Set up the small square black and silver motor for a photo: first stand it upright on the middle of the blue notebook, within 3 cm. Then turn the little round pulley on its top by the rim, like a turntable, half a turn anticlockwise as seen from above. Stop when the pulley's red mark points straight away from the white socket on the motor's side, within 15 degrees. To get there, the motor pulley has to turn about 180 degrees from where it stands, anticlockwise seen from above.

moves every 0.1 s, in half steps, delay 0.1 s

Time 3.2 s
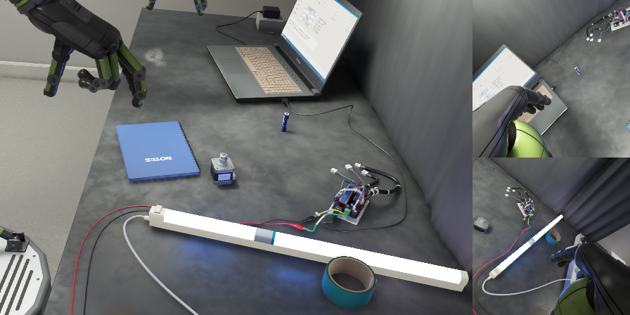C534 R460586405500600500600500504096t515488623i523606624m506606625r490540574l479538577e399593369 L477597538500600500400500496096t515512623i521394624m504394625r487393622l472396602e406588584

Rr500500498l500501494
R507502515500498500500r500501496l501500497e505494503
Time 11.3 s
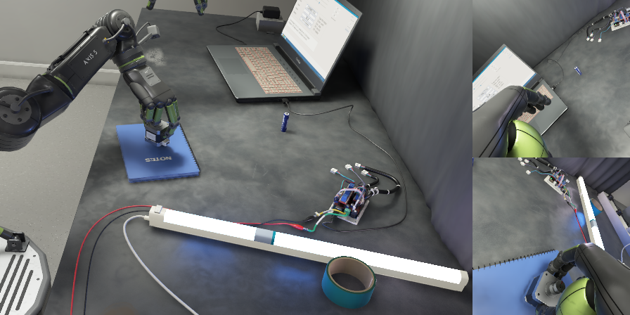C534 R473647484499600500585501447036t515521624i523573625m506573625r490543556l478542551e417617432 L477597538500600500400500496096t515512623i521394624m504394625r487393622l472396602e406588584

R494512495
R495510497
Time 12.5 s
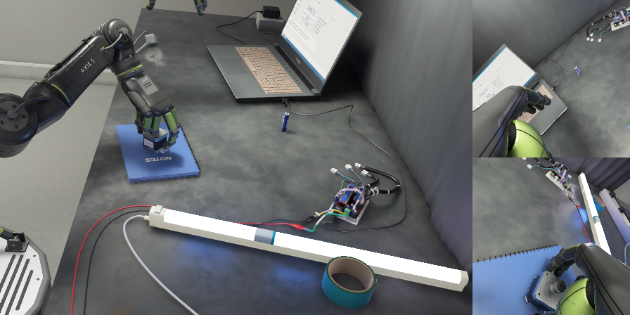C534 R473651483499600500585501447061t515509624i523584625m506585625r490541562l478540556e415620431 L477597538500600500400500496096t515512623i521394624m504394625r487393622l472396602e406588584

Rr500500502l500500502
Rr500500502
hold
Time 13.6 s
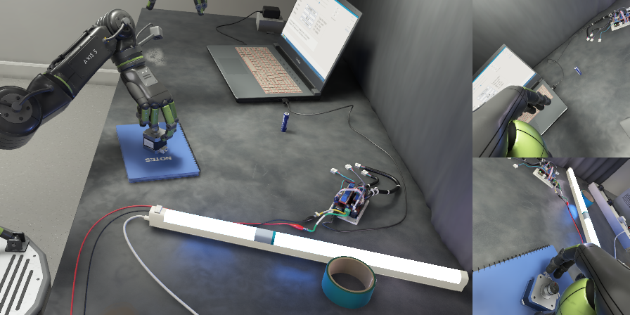C534 R472646484501600500577500436054t515512625i523581625m506581625r490541566l479539560e417616434 L477597538500600500400500496096t515512623i521394624m504394625r487393622l472396602e406588584

R498492494498540501500t500504500e531418513
R499498496501554502500t500508499i500496499m500496499r500500499l500500499e525418532
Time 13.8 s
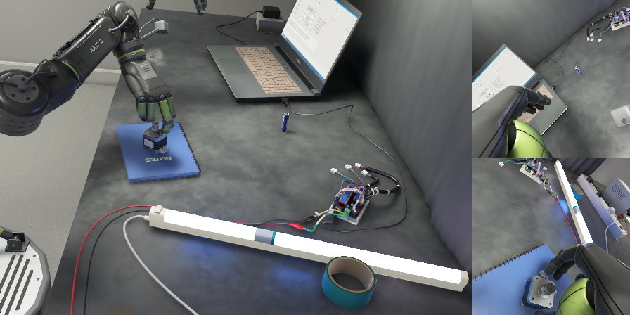C534 R472644484501600500568500427050t515514624i523578625m506578625r490541566l479539560e421608434 L477597539500600500400500496096t515512623i521394624m504394625r487393622l472396602e406588584

R499496498502566499500t500503500i500496500m500496500l501500500e515422548
R497494499500560500500t500503500i500498500m500498500e506440551
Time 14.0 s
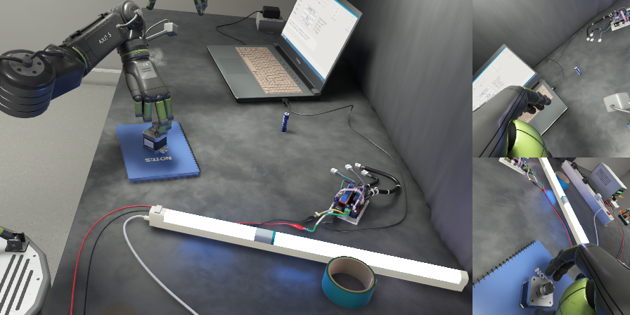C534 R472644484500600500553500415044t515517624i523576625m506576625r490541566l479539560e424599437 L477597538500600500400500496096t515512623i521394624m504394625r487393622l472396602e406588584

R497494499500546500500t501514498i500493500m500493499r500500498l500501498e497462543
R497496497500526500500t500505500i500498500m500498500r500499500l500501500e495484525
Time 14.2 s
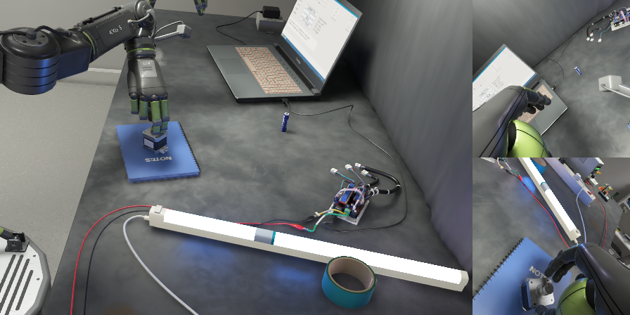C534 R472644484501600500532499405040t515519624i523574625m506574625r490540566l479539560e424592443 L477597539500600500400500496096t515512623i521394624m504394625r487393622l472396602e407588584

Rt501513497i500493499m500493498r500500498l500500498
Rt499493501i500503500m500503501r500500501l500500501
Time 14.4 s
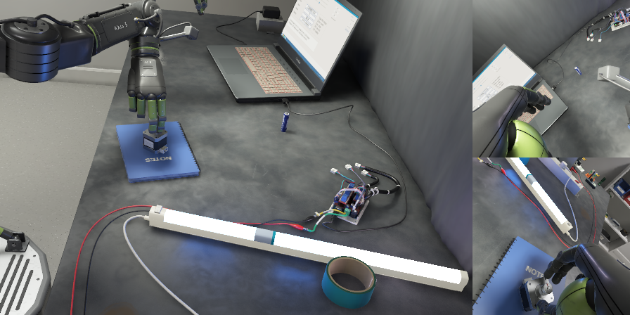C534 R472643484501600499521499402028t516528623i523570625m506571624r490540565l479539558e424590445 L477597538500600500400500496096t515512623i521394624m504394625r487393622l472396602e406588584

hold
R499498498t499494501i500502500m500502501
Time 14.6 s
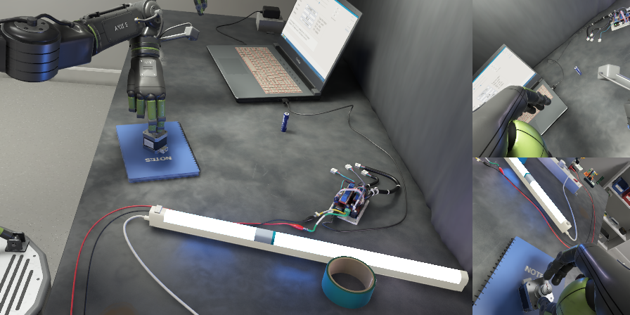C534 R472643483501600499521499402024t516530623i523569625m506569624r490540564l479539558e424590446 L477597538500600500400500496096t515512623i521394624m504394625r487393622l472396602e406588584

R502502499503498501500t500505500i500497500m500497500
R502504499t500502500m500497500e501494504
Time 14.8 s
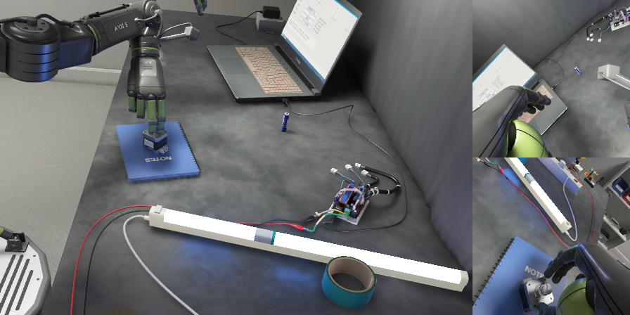C534 R472643483501600499521499402035t515522624i523572625m506573625r490540566l479539559e424590446 L477597538500600500400500496096t515512623i521394624m504394625r487393622l472396602e406588584

R501502497t501508499m500496499
Rt500498500m500499500
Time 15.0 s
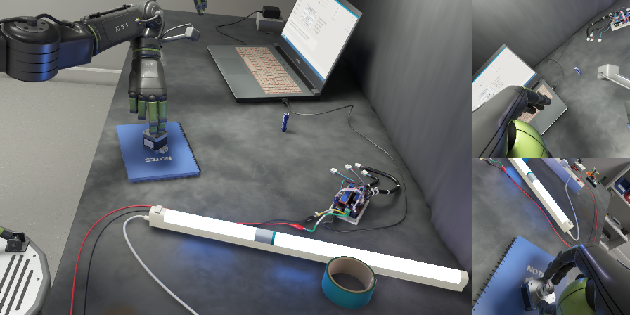C534 R472644484500600500522500402028t515526624i523569625m506570625r490540566l478539559e424590446 L477597538500600500400500496096t515512623i521394624m504394625r487393622l472396602e406588584

hold
Rt500502501i500496501m500495501
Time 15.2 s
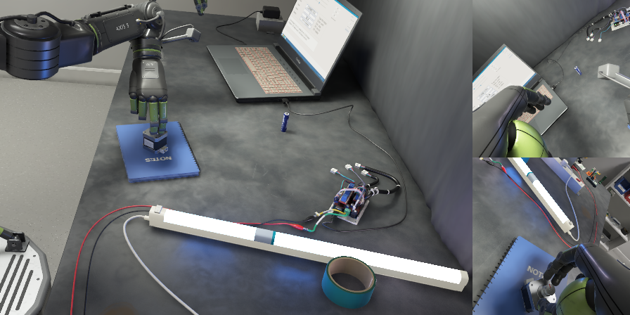C534 R473644484500600500522500402025t515528624i523569625m506568625r490540566l478539559e424590446 L477597538500600500400500496096t515512623i521394624m504394625r487393622l472396602e406588584

Rt500508500i500490500m500491500
Rt500504499i500499499m500498499
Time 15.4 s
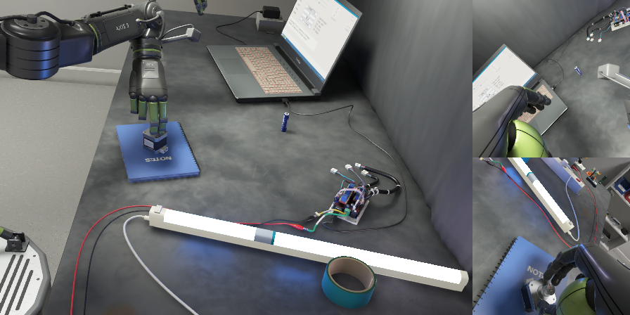C534 R473644484500600500522500402027t515526624i523568625m506568625r490540566l478539559e424590446 L477597538500600500400500496096t515512623i521394624m504394625r487393622l472396602e406588584

Rt501516496i499492498m499492497r500500498l500500498
Rt500502500i500499500m500498500r500500501l500499500
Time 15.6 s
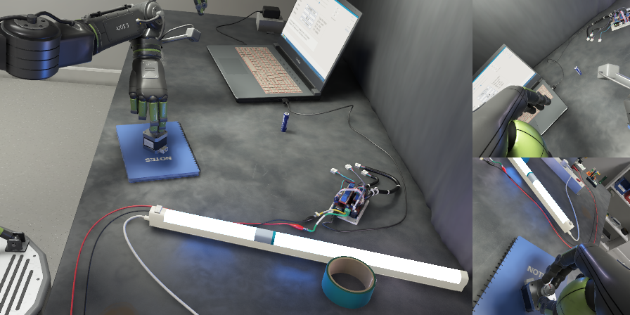C534 R473644484500600500522500402015t515532624i523562625m506562625r490540566l478539559e424590446 L477597538500600500400500496096t515512623i521394624m504394625r487393622l472396602e406588584

Rt501513496i499491498m500492498r500500499l501500499
Rt503522490i498487496m500488495r500500497l501501498
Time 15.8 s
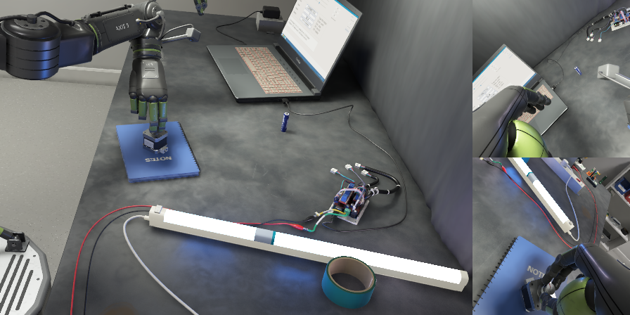C534 R473644484500600500522500402009t515536623i523561625m506561624r490540565l478539558e424590446 L477597538500600500400500496096t515512623i521394624m504394625r487393622l472396602e406588584

Rt503528487i498485495m499486493r500500497l501501497
R497500499t503524488i498488495r500500497
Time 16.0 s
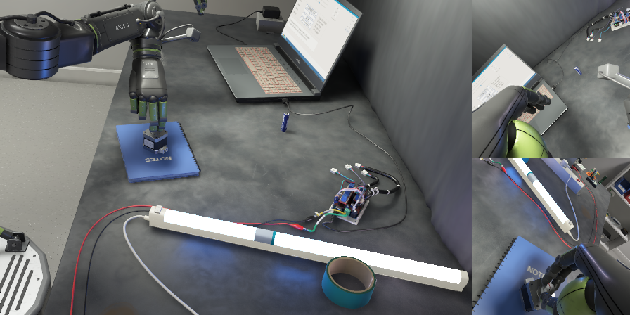C534 R473644484500600500522500402007t516537623i523559624m506560624r490540564l479540558e424590446 L477597538500600500400500496096t515512623i521394624m504394625r487393622l472396602e406588584

R497504499t502521491i498489496m499487494r500500497l500500498
R495508497500498500500t501513495i499494498m500491496l500500498e500498500
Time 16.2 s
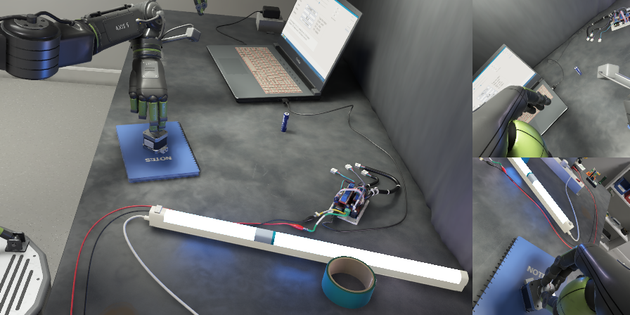C534 R473644484500600500522500402005t516538622i523558624m506560624r490540562l479540556e424590446 L477597538500600500400500496096t515512623i521394624m504394625r487393622l472396602e406588584

R495510497501488502500r500500497l500500498e503490491
R495508497501476502500t501514495r500501497l500501498e505492477
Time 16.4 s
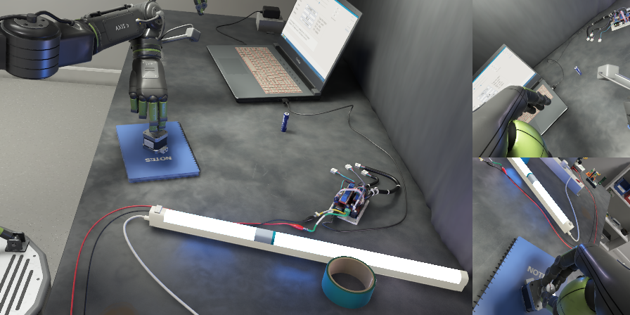C534 R473644484501600500522500403006t516538622i523558624m505559624r490540560l479540555e424589446 L477597538500600500400500496096t515512623i521394624m504394625r487393622l472396602e406588584

R495508497503462501500t501513495l500501498e507498462
R497508497503450501500t500512496m500492497r499501498l500501498e508496453
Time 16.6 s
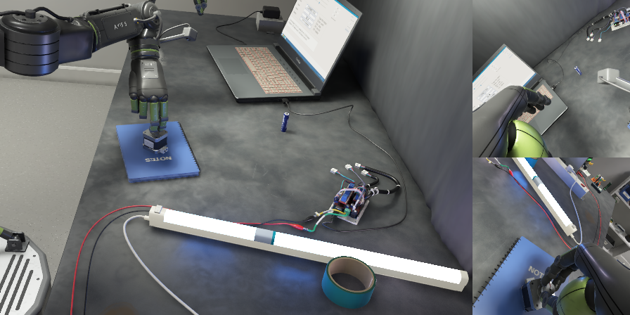C534 R473644484500600500530500405006t516538622i524558624m506559624r491540559l479540553e425588443 L477597538500600500400500496096t515512623i521394624m504394625r487393622l472396602e407588584

R497508497501444502500t500511496i498494498r499501498e507492450
R495508497500444500500m500493497l500501499e508494451
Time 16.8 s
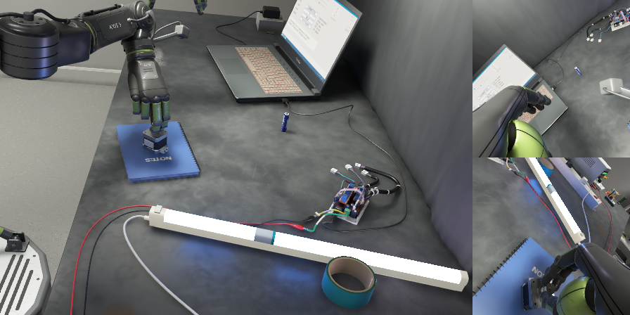C534 R473644484500600501547500412006t516538622i524558624m506559624r490541558l478541552e426587438 L477597538500600500400500496096t515512623i521394624m504394625r487393622l472396602e406588584

R495508497500446500500t500511496i499495498r500501499e505494448
R495508497501446502500r500502499e502494453
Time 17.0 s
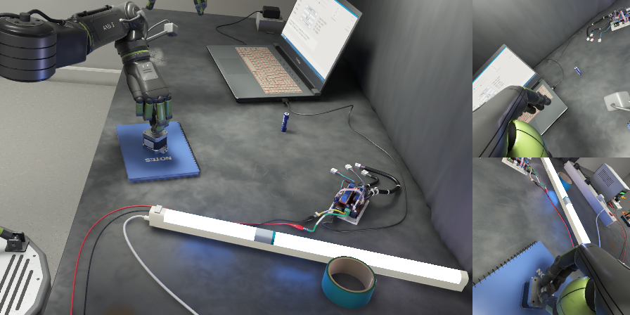C534 R473644484501600500564500423006t516538622i523558624m506559624r490542556l478542551e427585433 L477597538500600500400500496096t515512623i521394624m504394625r487393622l472396602e407588584

R495508497501444502500t500513496i499493498m500492497e499500450
R495510497500444500500t500514495e498504448
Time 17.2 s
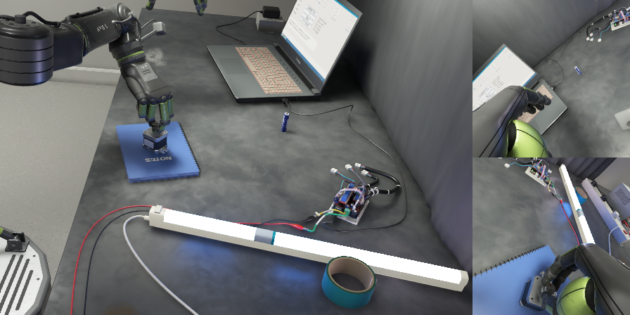C534 R472644484500600500578500437006t516538622i524559624m506559624r490542556l478542551e427584428 L477597538500600500400500496096t515512623i521394624m504394625r487393622l472396602e407588584

R495510497500444500500i498493498e496506449
R497510499501444502500e494502449
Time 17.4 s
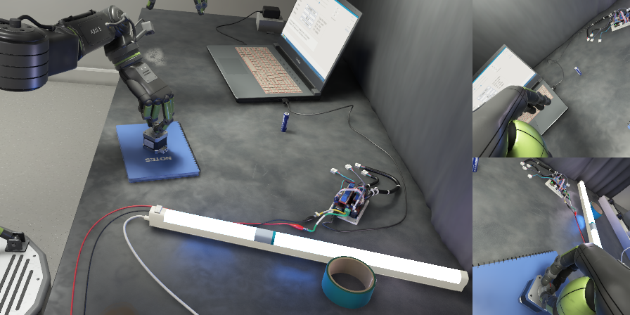C534 R472644484501600500589500454006t516538623i524558625m506559624r490543556l478542551e427584422 L477597538500600500400500496096t515512623i521394624m504394625r487393622l472396602e406588584

R499510498501446502500t500512495
R497510497500446500500
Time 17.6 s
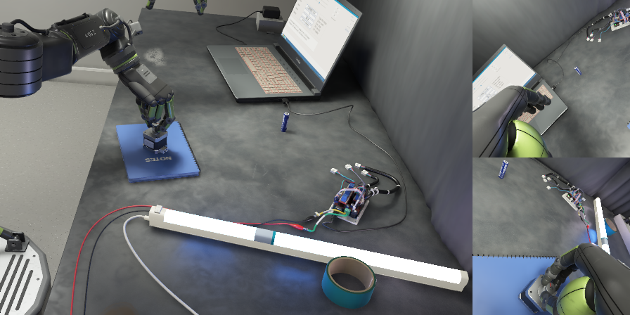C534 R472644484500600500596500474006t516538622i523559625m506559624r490543556l478542551e426584417 L477597538500600500400500496096t515512623i521394624m504394625r487393622l472396602e406588584

R497510497500444500500t500511496i499494498
R497510497501444502500m500493497
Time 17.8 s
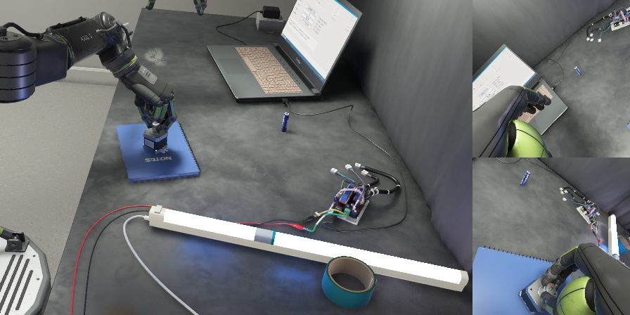C534 R472644484501600500600499493006t516538622i523559625m506559624r490543556l478542551e425583412 L477597538500600500400500496096t515512623i521394624m504394625r487393622l472396602e407588584

R496508495501446502500t500513496i499494498e489496459
R497508497500446500500m500493497e489496464
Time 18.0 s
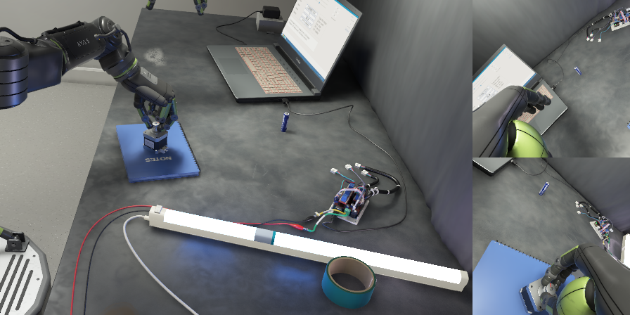C534 R472644483500600500599500514006t516537622i523558625m505559624r490543556l478542551e424583407 L477597538500600500400500496096t515512623i521394624m504394625r487393622l472396602e407588584

R497508497500444500500e490498468
R497508497500444500500e492498473
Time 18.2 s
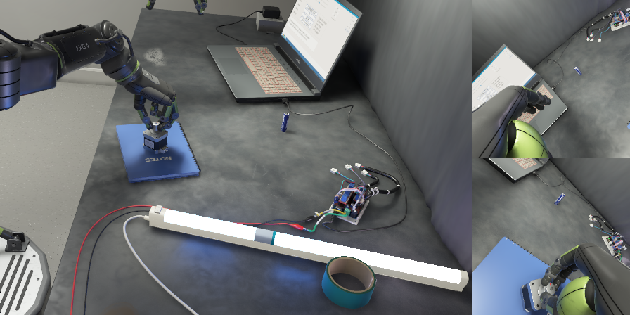C534 R472644483500600500594500533006t516537623i523558625m505559624r490543556l478542551e423582403 L477597538500600500400500496096t515512623i521394624m504394625r487393622l472396602e406588584

R496508495501444502500t500512496e494500481
R497508497501446502500e493502483
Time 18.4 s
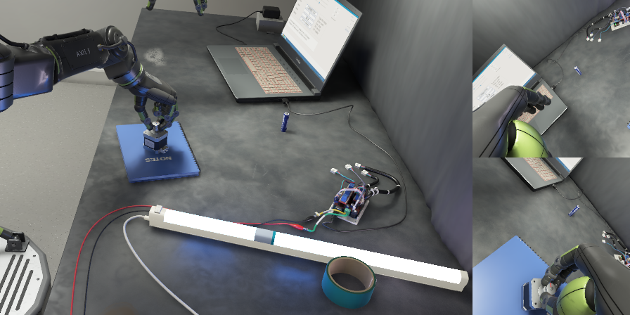C534 R472644483500600500586500552006t515537623i523558625m505559624r490543556l478542551e422581400 L477598538500600500400500496096t515512623i521394624m504394625r487393622l472396602e407589584

R497510497500446500500t500510496e497506490
R497510497500446500500
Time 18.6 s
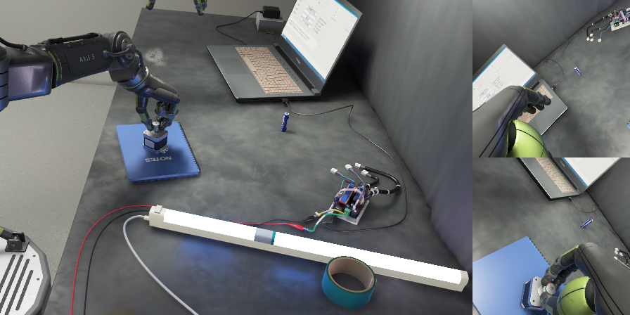C534 R472644483500600500573500568006t515537623i523558625m505559624r490543556l478542551e421581399 L477597538500600500400500496096t515512623i521394624m504394625r487393622l472396602e406588584

R497508497500446500500
R497506497500444500500t500513496
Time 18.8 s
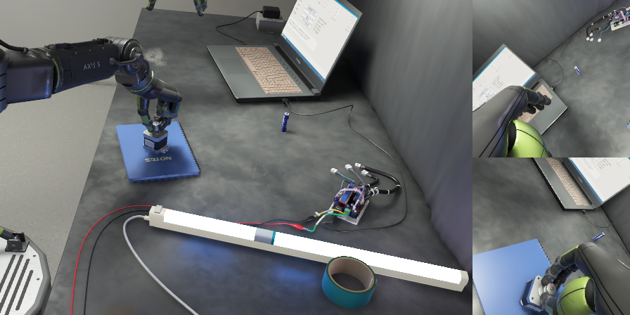C534 R472645483500600500559500581007t515537623i523558625m505558624r490543556l478542551e421582398 L477598538500600500400500496096t515512623i521394624m504394625r487393622l472396602e407589584

R497506497500444500500t500515494i499493497
R497506497500444500500
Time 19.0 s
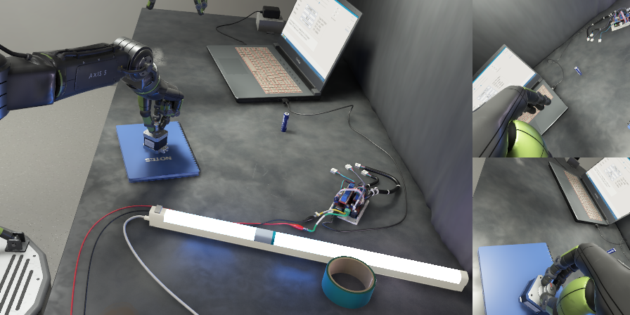C534 R472645483500600500541499591007t515536623i523558625m505558624r490543556l478542551e421585399 L477597538500600500400500496096t515512623i521394624m504394625r487393622l472396602e407589584

R497504497500444500500e509524535
R497504499501444502500t500515495e509518543 L498498501
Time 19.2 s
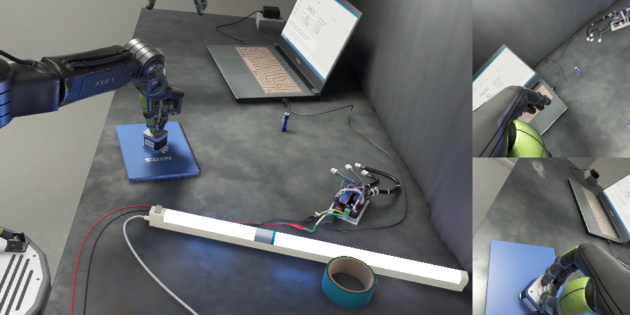C534 R473645483501600501522499598006t515537623i524558624m505558624r490543556l478542551e422588401 L477597538500600500400500496096t515512623i521394624m504394625r487393622l472396602e407589584

R497504499501446502500t501515494i498492497m500492496e512514551
R497504499500446500500
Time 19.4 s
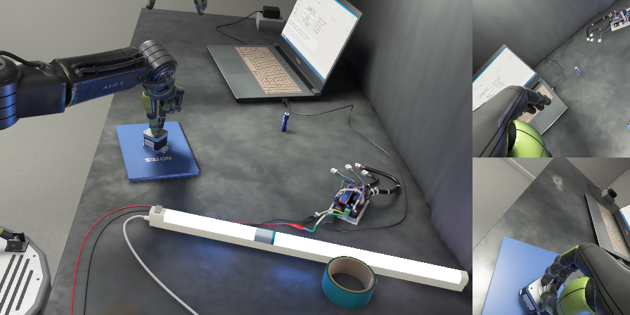C534 R473645483500600501501499600006t515537622i524558624m505559624r490543556l478542551e423589405 L477597538500600500400500496096t515512623i521394624m504394625r487393622l472396602e406588584

R497504499500454500500
R498504501500466500500 L497498499
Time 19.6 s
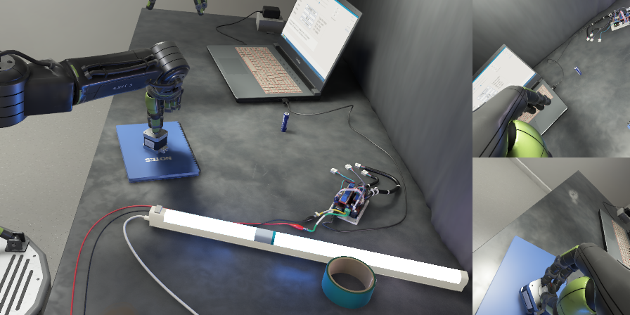C534 R473645483500600501482499598006t515537622i524558624m505558623r490543556l478542551e424590411 L477597538500600500400500496096t515512623i521394624m504394625r487393622l472396602e406588584

R497504499498480501500
R496504499t500517494m501493497
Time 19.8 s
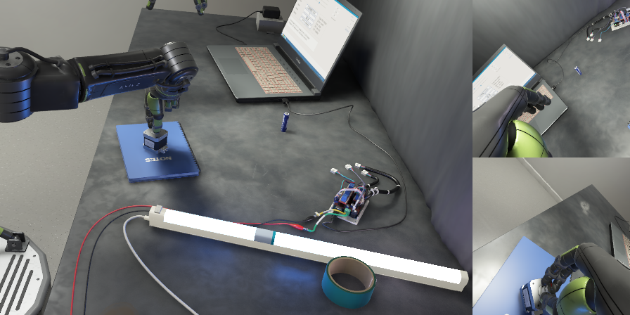C534 R473645483500600501469499595006t516537622i523558624m505558623r490543556l478542551e425591415 L477597538500600500400500496096t515512623i521394624m504394625r487393622l472396602e406588585

Ri498491497m501492497
R496504499500500500500
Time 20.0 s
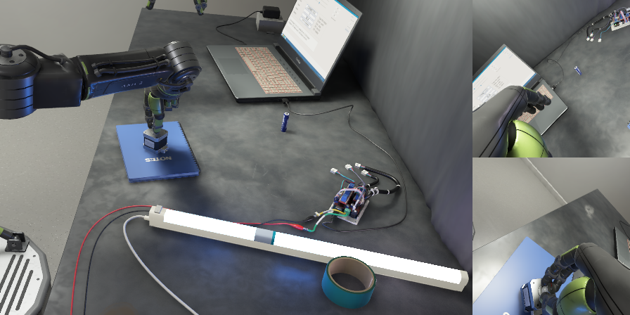C534 R473645483500600501466499594006t516537622i523558624m505558623r490543556l478542551e425591417 L477597538500600500400500496096t515512623i521394624m504394625r487393622l472396602e406588585

Ri498492497m500492497
Rt500512496i499494498m500494498
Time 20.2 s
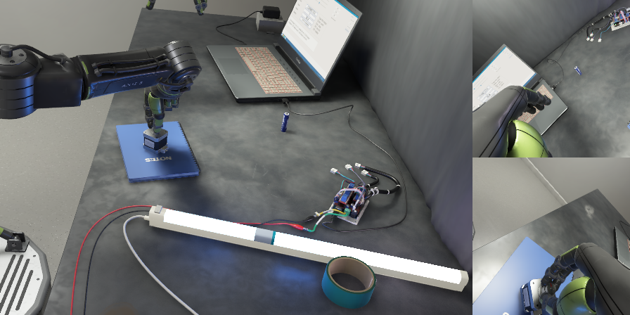C534 R473645483500600501466499594007t515536623i523558624m506558624r490543556l478542551e425591416 L477597538500600500400500496096t515512623i521394624m504394625r487393622l472396602e406588585

Rt500504498i500498499m500498499
Rt500499500i500501500m500501500
Rt500497500i500504500m500503500
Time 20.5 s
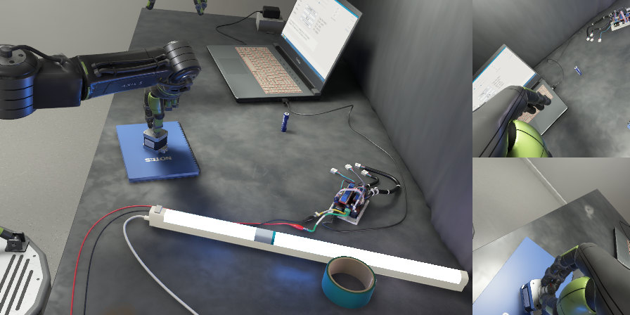C534 R473645483500600501466499594007t515536623i524558624m506559624r490543556l478542551e425591416 L477597538500600500400500496096t515512623i521394624m504394625r487393622l472396602e406588585

Rt500496500i500506500m500505500
Rt500483501i501517501m500516501r500498504l501498503
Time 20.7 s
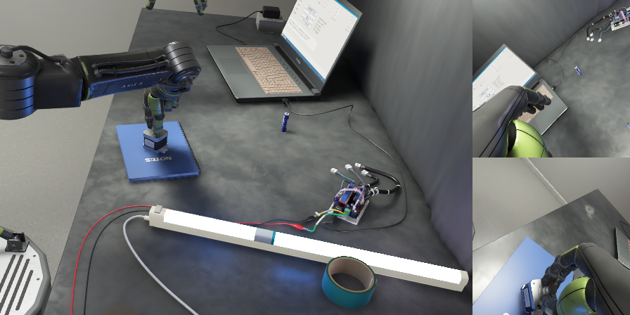C534 R473646483500600501466499594011t515534623i523559624m506560624r490543556l478542551e425591416 L477597538500600500400500496096t515512623i521394624m504394625r487393622l472396602e406588585

Ri500514501m500515501l500499503
Rt500486501i500510501r500498507l500499504
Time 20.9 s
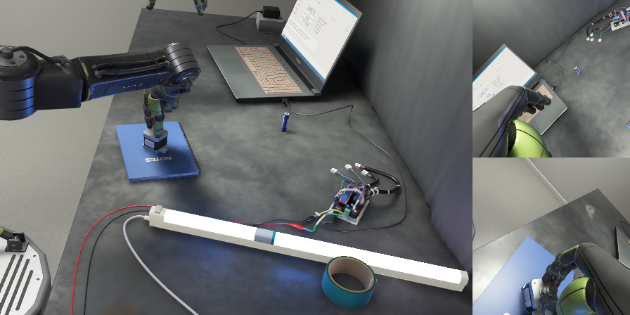C534 R473646483500600501466499594021t515530623i524566624m507566624r490543556l478542552e425591416 L477597538500600500400500496096t515512623i521394624m504394625r487393622l472396602e406588585

Rm500503500r500500504l500499502
Rt500499500r500500504l501498504
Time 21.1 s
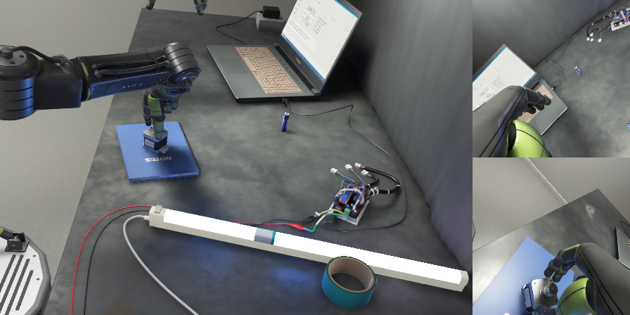C534 R472646483500600501466499594042t515518624i524575625m507576625r490541560l478541554e425591416 L477597538500600500400500496096t515512623i521394624m504394625r487393622l472396602e406588585

R497494499i500501500r500500502l501499504
R495474497500504500500r500500502l501499503
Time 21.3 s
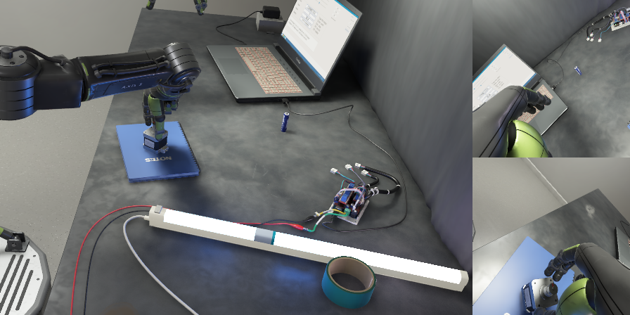C534 R473646483500600501466499594045t515516624i524575625m507576625r490541563l478540556e425591416 L477597538500600500400500496096t515512623i521394624m504394625r487393622l472396602e406588585

R492452496500510500500t500498500i500503500m500502500r500500502l500500502
R487434492499520498500
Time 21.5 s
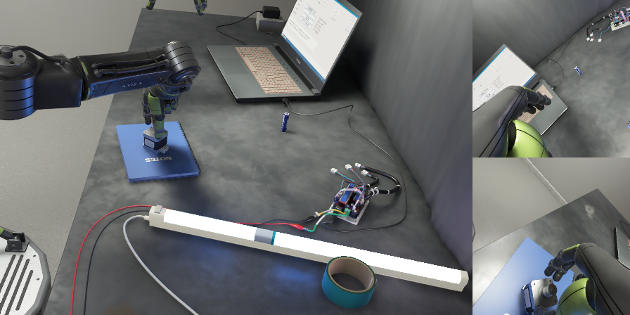C534 R472644483499600501467499594044t515517624i524576625m507576625r490541564l479539559e425590415 L477597538500600500400500496096t515512623i521394624m504394625r487393622l472396602e406588585

R479426486500532500500t500494500i500506500m500506500r500499501e491458438
R469424481500536500500i500505500
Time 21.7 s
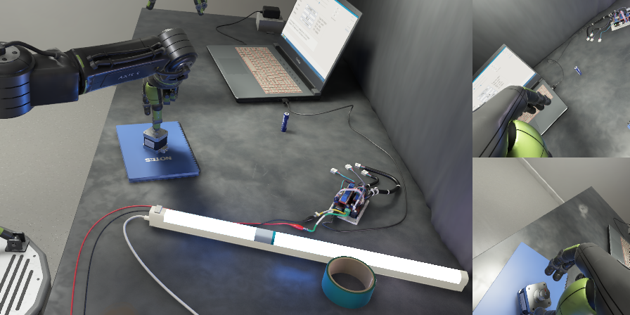C534 R471637482500600500474500596047t515516624i524578625m507578625r490541566l479539559e425587411 L477597538500600500400500496096t515512623i521394624m504394625r487393622l472396602e406588585

R462426479500538500500t500495500i500505500m500505500
R455432478503536501500t500494500i500506500m500506500
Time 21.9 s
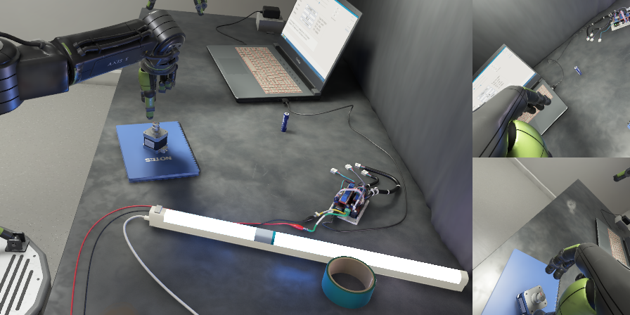C534 R468629481500600500487500599054t515512624i524582625m507581625r490540566l478539560e423582403 L477597538500600500400500496096t515512623i521394624m504394625r487393622l472396602e406588585

R454442479501534502500
R456454480501530502500t500492500i500508500m500508500
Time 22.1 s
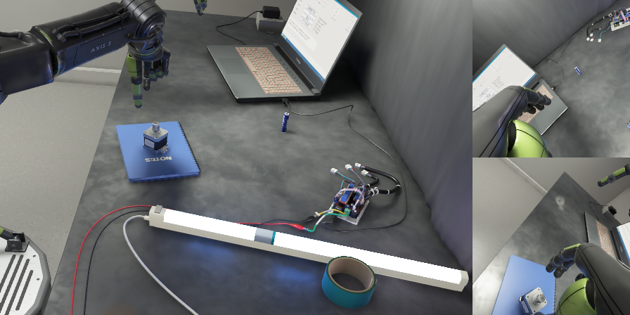C534 R464622478500600501501499600060t515510624i524584625m507584625r490540566l478539560e420578395 L477597538500600500400500496096t515512623i521394624m504394625r487393622l472396602e406588584

R464464484500522500500
R479480492500512500500
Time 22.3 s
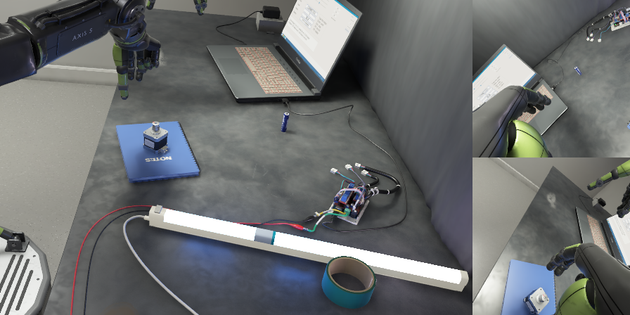C534 R459617476500600501513499599067t515506624i524588626m507588625r490540566l478539560e417574390 L477597538500600500400500496096t515512623i521394624m504394625r487393622l472396602e406588584

hold
hold
